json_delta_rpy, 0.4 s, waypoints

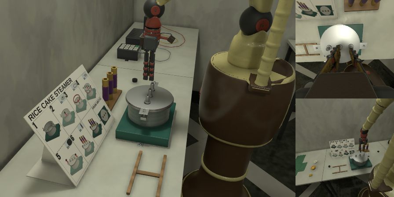R 421 178 246, 0 0 -100, 11 -99 0, 33. Base. Camera 141 1211 760, 22 -83 -51, -95 -30 6

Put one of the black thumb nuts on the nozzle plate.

{"arm": {"position": {"x": 67.6, "y": -138.6, "z": -1.6}, "rotation": {"roll": -0.3, "pitch": 0.2, "yaw": 0.0}, "grip": 0.38}}
